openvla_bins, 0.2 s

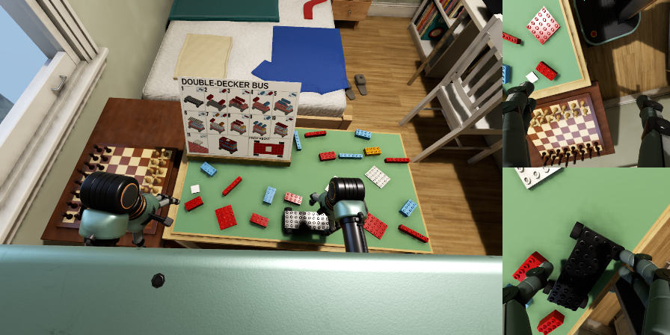R 241 167 790, 0 46 89, 47 78 -40, 85, tips 0 -52 145, 12 51 147, -12 51 147. L -252 153 619, 0 46 89, -38 82 -43, 126, tips 0 75 145, 12 -74 147, -12 -74 147. Base. Camera 862, 0 -46 -89

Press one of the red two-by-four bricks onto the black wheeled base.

128 128 128 128 128 128 173 128 128 128 128 128 128 128 128 128 128 127 129 128 128 128 255 128 128 128 128 128 128 128 128 128 126 128 131
